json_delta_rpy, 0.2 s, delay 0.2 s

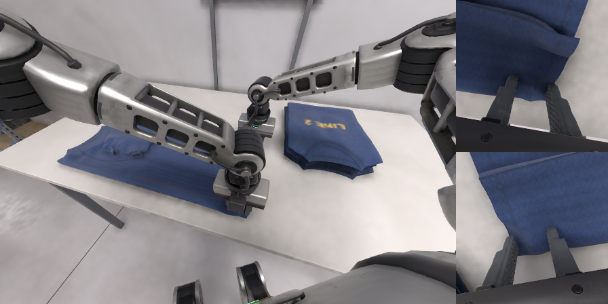R 487 -207 17, 0 0 -100, 51 86 0, 36. L 278 -90 16, 0 -1 -100, -51 -86 1, 36. Base. Head -14 46. Camera 117 -19 404, 68 -17 -72, -25 -97 0

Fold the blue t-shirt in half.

{"right": {"position": {"x": -0.9, "y": -2.2, "z": -0.4}, "grip": 0.27}, "left": {"position": {"x": -0.9, "y": -2.3, "z": 0.0}, "rotation": {"roll": 0.0, "pitch": 0.1, "yaw": 0.1}, "grip": 0.27}}
